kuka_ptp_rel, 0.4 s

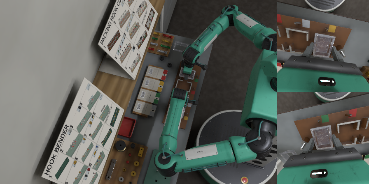R joints 53 45 -70 120 64 -95 68, 463 -185 27, 0 0 -100, -1 100 0, 63. L joints 77 29 -99 114 -107 81 -92, 460 66 28, 0 0 -100, -1 100 0, 63. Torso joints 598. Base. Camera 387 742 1755, 17 -38 -91, -95 -31 -4

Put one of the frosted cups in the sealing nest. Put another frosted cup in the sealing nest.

R: PTP_REL {A1 0.02, A2 -0.05, A3 0.01, A4 -0.07, A5 0.05, A6 -0.01, A7 -0.03}
R: GRIP(73.6)
L: PTP_REL {A1 0.00, A2 -0.07, A3 0.00, A4 0.03, A5 0.03, A6 0.06, A7 0.07}
L: GRIP(73.6)
